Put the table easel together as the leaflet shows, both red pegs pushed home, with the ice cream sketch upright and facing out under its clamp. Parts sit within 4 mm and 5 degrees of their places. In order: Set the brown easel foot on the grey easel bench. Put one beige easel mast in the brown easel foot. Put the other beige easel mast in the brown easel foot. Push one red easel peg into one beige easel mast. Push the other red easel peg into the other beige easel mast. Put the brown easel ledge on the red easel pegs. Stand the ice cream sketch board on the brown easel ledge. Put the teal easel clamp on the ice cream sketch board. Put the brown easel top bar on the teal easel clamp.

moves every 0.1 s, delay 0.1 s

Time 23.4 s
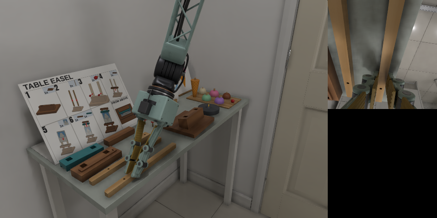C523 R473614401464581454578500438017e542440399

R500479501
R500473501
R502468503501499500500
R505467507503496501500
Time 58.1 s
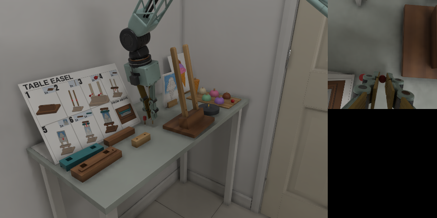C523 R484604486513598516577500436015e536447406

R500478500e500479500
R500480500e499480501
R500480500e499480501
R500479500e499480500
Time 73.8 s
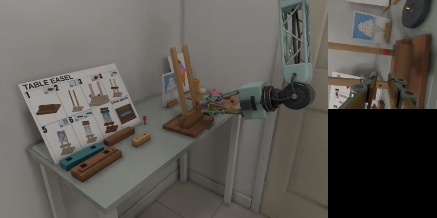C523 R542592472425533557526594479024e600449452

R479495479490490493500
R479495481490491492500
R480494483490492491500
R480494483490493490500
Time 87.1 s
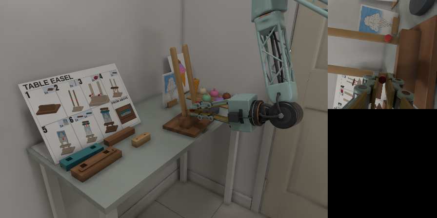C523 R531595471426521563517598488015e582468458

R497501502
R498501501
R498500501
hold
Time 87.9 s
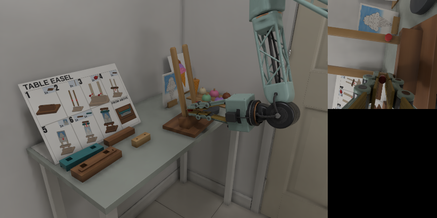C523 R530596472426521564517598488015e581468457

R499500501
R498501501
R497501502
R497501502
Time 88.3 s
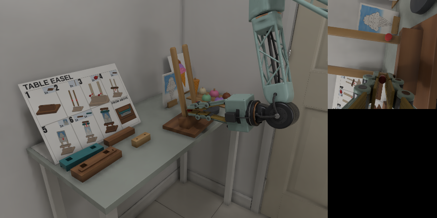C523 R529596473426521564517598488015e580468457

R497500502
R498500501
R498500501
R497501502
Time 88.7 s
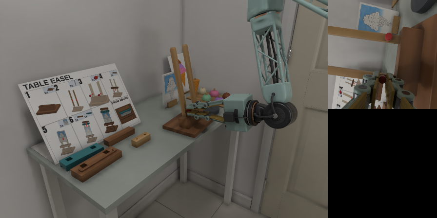C523 R529596473426521564517598488015e580468457

R497501502
R498501501
R498500501
hold
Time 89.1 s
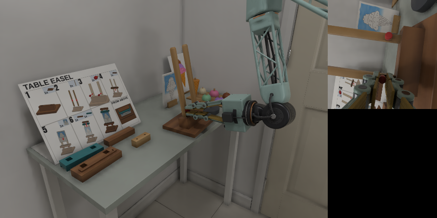C523 R527596474426521564517598488015e579468456

hold
R500500500
R500500500500500500514
R500500500500500500509
hold
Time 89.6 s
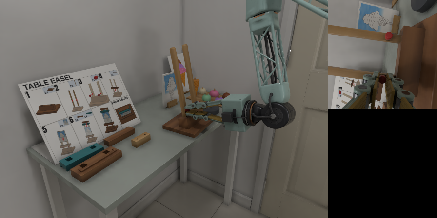C523 R527596474426521564517598488017e578467456

hold
hold
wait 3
R502500499
R503499498
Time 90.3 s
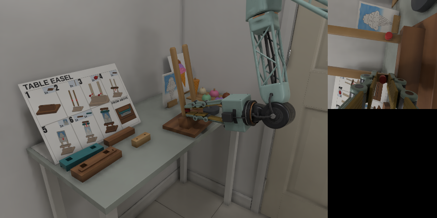C523 R527596474426521564517598488024e578467456

R505498496
R507498495
R510498492
R511497490499498500500
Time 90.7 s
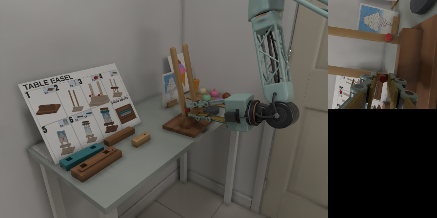C523 R530596472426521564517598488024e580467457

R507495487496495498500
R501493484493492496500
R495493482491490495500
R493494484490490495503
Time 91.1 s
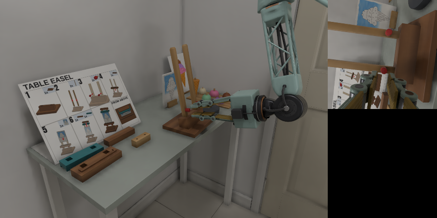C523 R531593465422529555523596482024e588457454

R491494485490489494500
R489493485490489493508
R486493484491488491500
R483494482493488490510
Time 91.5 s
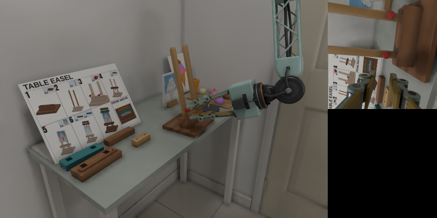C523 R527590458418541539534591474032e591439444

R480494482494489489500
R477494482496490489509
R476493481497490489500
R476494482497490489509
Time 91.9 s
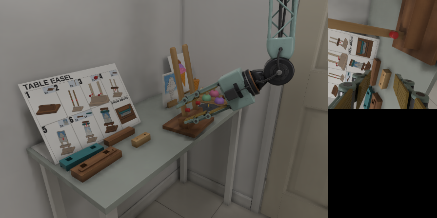C523 R518588451419553526548584475051e587427433

R476493483497489488500
R475493483498489488512
R476494482499489489500
R476494482500490490515
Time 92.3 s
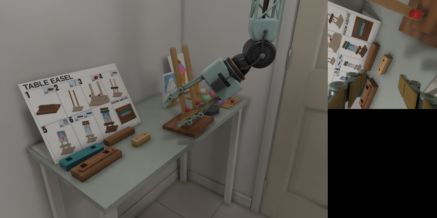C523 R506586443427567510566574483075e577413415

R475495484501490490500
R475496484502489490517
R474497487503489491500
R475497488504489492519
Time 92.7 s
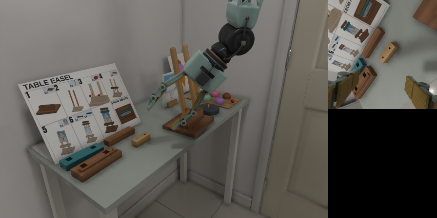C523 R497584437435576502576565494104e571408405

R475497489504489492500
R476496489505489493519
R476498489505489493500
R476499489505489493518
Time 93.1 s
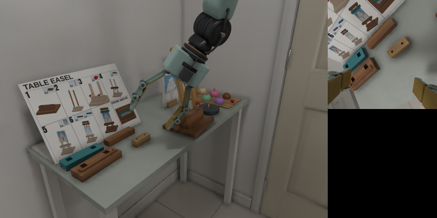C523 R486583432444583497582555512136e563405396

R476498489505489493500
R476497489505490493515
R476497489506490493500
R476498490506490493507
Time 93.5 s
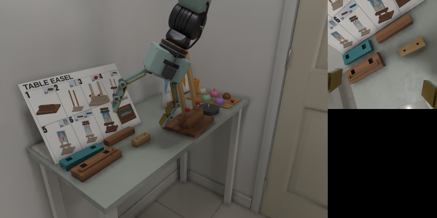C523 R476582427455589496585544529163e556405389

R477499490506489494500
R477500491507489494504
R477501491508490495500
R477501490508490495500
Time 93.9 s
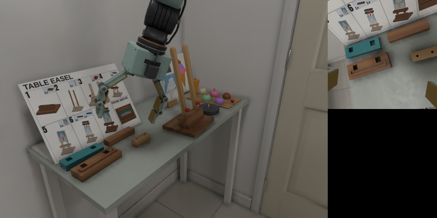C523 R464582422465594499582531549175e545406380

R478501491508490495500
R478501491508490496500
R479502491508490496500
R479503491509490496500
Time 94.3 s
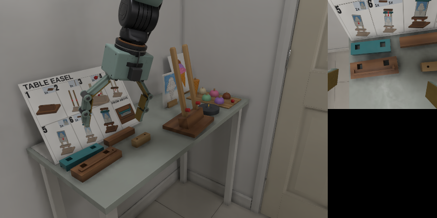C523 R455583419472596504574519564175e538408374

R479503491509490496500
R480502492509490496500
R482501493508491497500
R485501493506493497500
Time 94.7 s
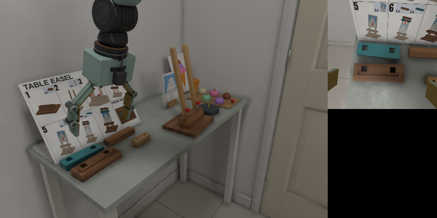C523 R447584416477597511566507575175e532410369

R489500495505495498500
R492501496503496499500
R496501498502498500500
hold
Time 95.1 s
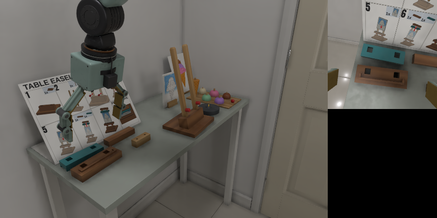C523 R443584413479596516560500580175e527411365

R500500500
hold
hold
R500504500
R500511500e499510501
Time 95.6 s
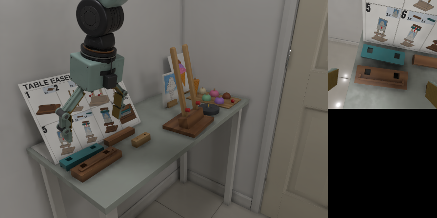C523 R443584413478596516560500580175e527412365

R500520500e499519501
R501526500e498524501
R500524500e499523501
R500522500e500522500
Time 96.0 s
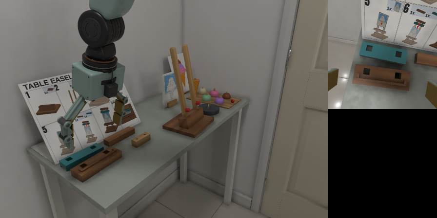C523 R443592413478596516560500580175e527418366

R500521500e500521500
R500520500e500520500
R500519500e501520500
R500520500e501521500
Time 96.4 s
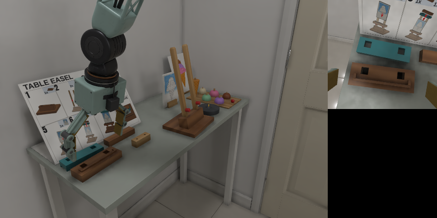C523 R443602413478596516560500580175e526428366

R500519500e501520499
R500514500e503516499
hold
hold
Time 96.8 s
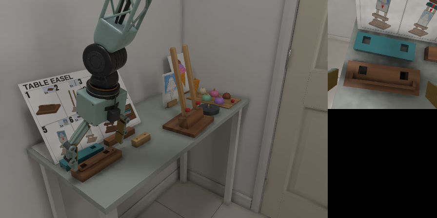C523 R443609413478596516560500580175e527436365

hold
hold
hold
R500502500
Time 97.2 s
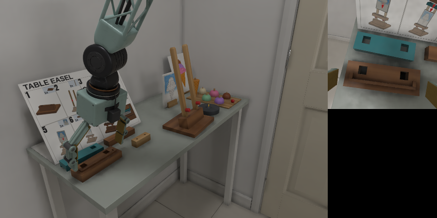C523 R443609413478596516560500580175e527436365

R500505500
R500508500
R500510500
R500510500
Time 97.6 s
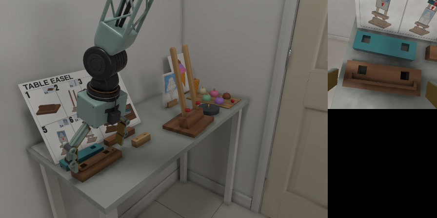C523 R443611413478596516560500580175e526437366

R501510500
R501509500
R500510500
R500510500
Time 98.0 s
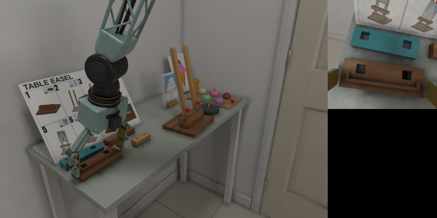C523 R443616413478596516560500580175e524440367

R500510500
R500508500
R500506500
hold
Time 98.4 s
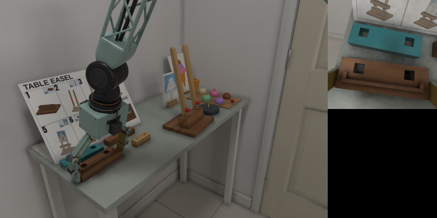C523 R443620413478596516560500580175e522442368

hold
hold
R500500500500500500460
R500500500500500500460
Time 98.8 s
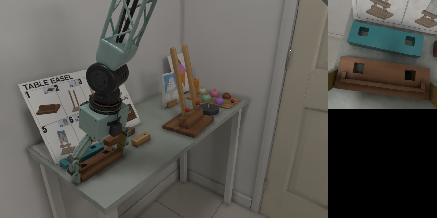C523 R443620413478596516560500580175e522442368

R500500500500500500460
R500500501500500500490
R499500500500500500490
R500500500500500500490
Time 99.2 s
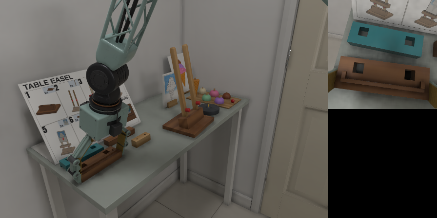C523 R443620414478596516560500580169e522442368

hold
hold
hold
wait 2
R500495500
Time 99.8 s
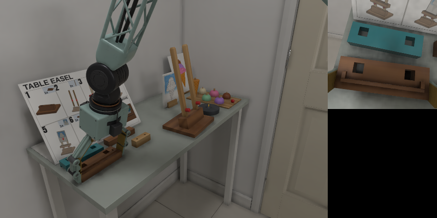C523 R443620413478596516560500580169e522442368

R501489500
R502482500
R502477501
R501471501
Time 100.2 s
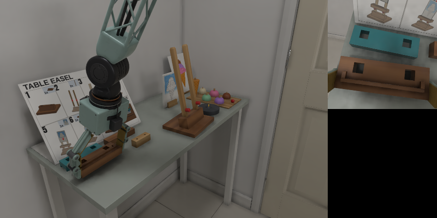C523 R444615414478596516560500580169e524439367

R502466502
R504464504
R506464506499500499500
R509463508
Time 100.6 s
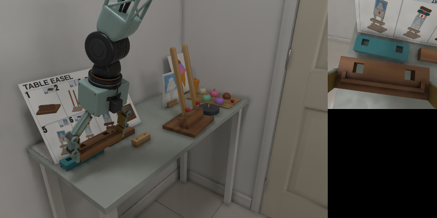C523 R445600415478596516560500580169e532432364

R511461511499500498500
R513459515499500498500
R515460518498500497500
R516460519498499497500
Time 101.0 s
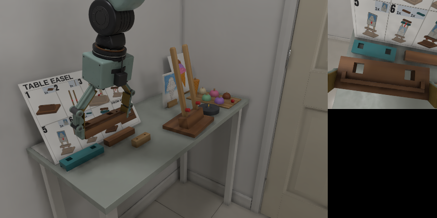C523 R451581421480597514560501580169e545423363

R516460519498499497500
R517458519499500497500
R517458519499500497500
R518457520498500496500
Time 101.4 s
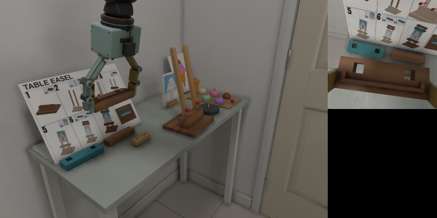C523 R458563429483598511558501581169e555417362

R519458521
R519459521498500497500
R519460521499500497500
R518461521499500496500
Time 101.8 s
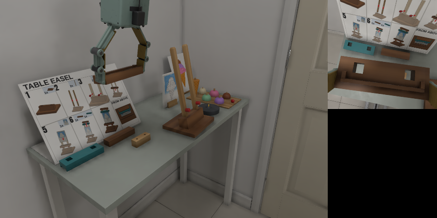C523 R466547437486599508558501581169e561414363

R518460521499500496500
R520462523499500497500
R522466525499499497500
R524471528498500497500
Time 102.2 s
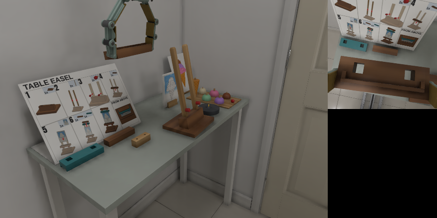C523 R476528447490599506557501582169e568412365

R525476531499500497500
R527483534
R529489536500500498500
R531495537
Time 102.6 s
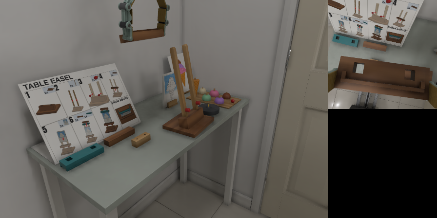C523 R487520461492600504557501582169e572413372

R530500537500500498500
R531501538
R531501540
R532501540
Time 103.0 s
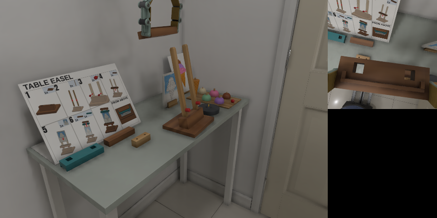C523 R499520475494600503557501582169e575415379

R531502539501501498500
R530503536
R527505532500500498500
R521509522
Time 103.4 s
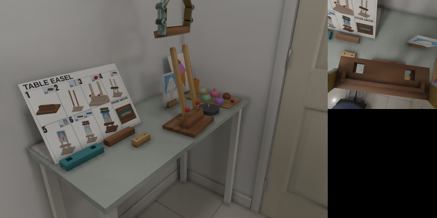C523 R513521491495600502557501582169e578419389

R514514511
R507515502
R504512498
R501508498
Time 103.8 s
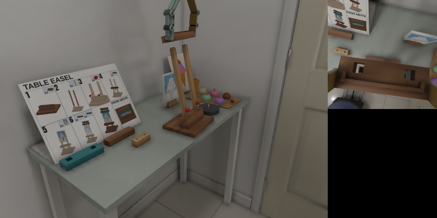C523 R518527496496600502557501582169e579421393

R501506498
hold
hold
R500500500
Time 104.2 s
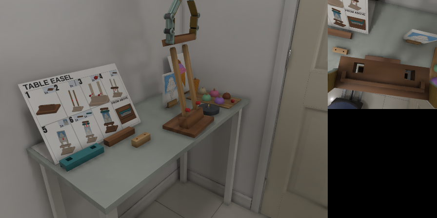C523 R518529495496600502557500582169e580421393

hold
hold
hold
R501500499501500501500
R501502498
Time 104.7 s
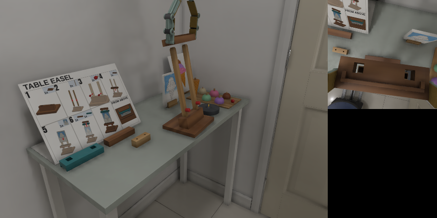C523 R518529495496600502557500582169e580421392

R502503498
R502505499
R502505499
R501505499
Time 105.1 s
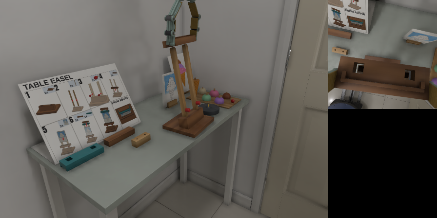C523 R519531494495600503557500582169e580420392

R501506499
R502508499
R502510499
R502511498
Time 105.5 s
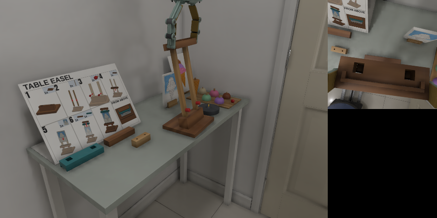C523 R520534494495600503557500582169e580420392

R503512498
R503513497
R502512498
R503511498
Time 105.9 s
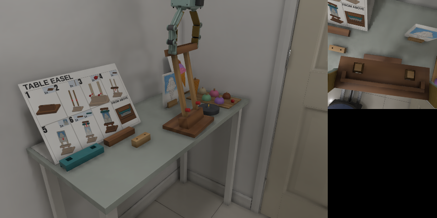C523 R521539493495600503557500582169e581420392

R503509499
R502507499
hold
hold
